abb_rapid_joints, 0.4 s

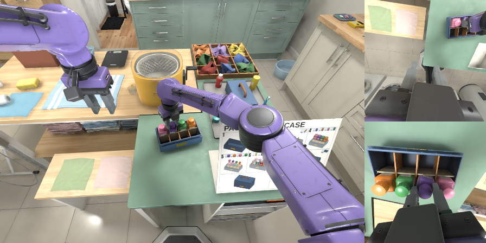R joints 87 -7 73 44 -53 -90 -134, 584 48 95, 0 0 -100, -51 86 0, 33. L joints 170 16 13 110 2 -76 40, 448 226 350, 0 0 -100, 0 -100 0, 35. Torso joints 791. Base. Head 0 52. Camera 125 0 700, 62 0 -79, 0 -100 0
T_ROB_R: MoveAbsJ [86.6,-6.8,72.6,44.2,-53.3,-90.2,-134.0], vmax, fine, tool0;
T_ROB_R: g_MoveTo 33.4;
T_ROB_L: MoveAbsJ [169.8,15.8,12.7,110.0,2.1,-76.0,40.2], vmax, fine, tool0;
T_ROB_L: g_MoveTo 34.8;
Set_torso [791.4];
Set_base [0.0,0.0,0.0];
Set_head [0.0,52.0];

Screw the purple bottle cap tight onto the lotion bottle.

T_ROB_R: MoveAbsJ [86.5,-6.6,72.8,44.3,-53.5,-90.2,-137.7], vmax, fine, tool0;
T_ROB_L: MoveAbsJ [169.9,15.8,12.7,109.9,2.2,-76.1,40.2], vmax, fine, tool0;
Set_base [0.1,0.0,0.0];
Set_head [0.1,52.0];
